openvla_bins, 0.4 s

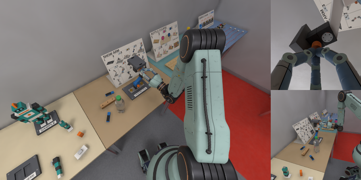R 50 -130 711, -70 -66 28, -67 74 6, 0, tips 0 -8 147, 6 3 148, -6 3 148. Base. Camera 780, 0 -58 -82

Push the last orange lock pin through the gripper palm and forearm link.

124 124 132 128 128 128 0 128 128 128 128 128 128 128 128 128 128 128 128
